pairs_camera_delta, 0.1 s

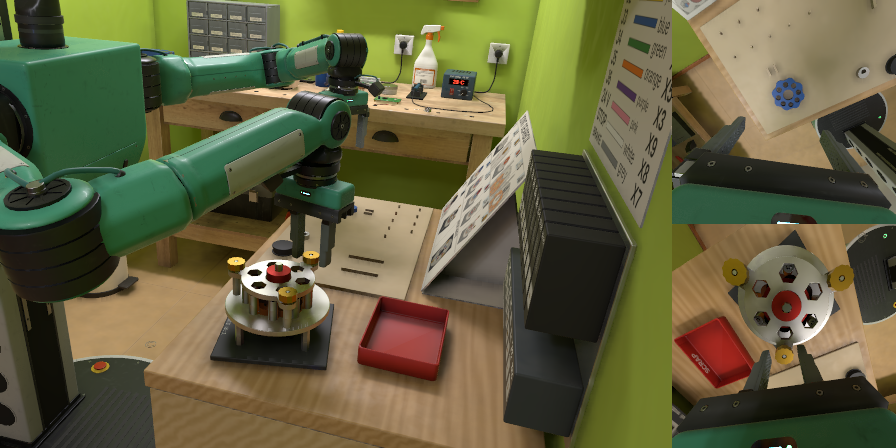R -38 45 845, -6 91 41, -86 -26 44, 39. L 9 -180 1256, -6 91 41, -79 20 -58, 110. Camera 503, 6 -91 -41

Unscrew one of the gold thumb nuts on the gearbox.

R: position x=+0 y=+0 z=+0 rotation rx=-1.0 ry=+14.6 rz=+6.5 | L: position x=+0 y=+0 z=+0
